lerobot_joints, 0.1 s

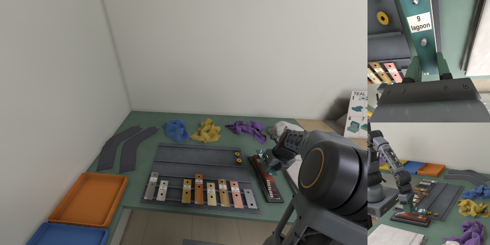R joints 26 14 112 5 49 -34, 449 -171 94, 13 2 -99, 10 -100 -1, 35. Torso joints 405. Base. Camera 27 176 628, 80 9 -60, 11 -99 0
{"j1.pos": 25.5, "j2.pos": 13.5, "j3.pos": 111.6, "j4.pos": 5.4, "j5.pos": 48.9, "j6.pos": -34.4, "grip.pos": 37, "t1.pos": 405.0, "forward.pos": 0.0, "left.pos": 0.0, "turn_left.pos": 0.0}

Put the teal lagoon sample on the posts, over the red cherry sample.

{"j1.pos": 25.6, "j2.pos": 14.0, "j3.pos": 111.5, "j4.pos": 5.4, "j5.pos": 48.5, "j6.pos": -34.5, "grip.pos": 31, "t1.pos": 405.0, "forward.pos": 0.0, "left.pos": 0.0, "turn_left.pos": 0.0}
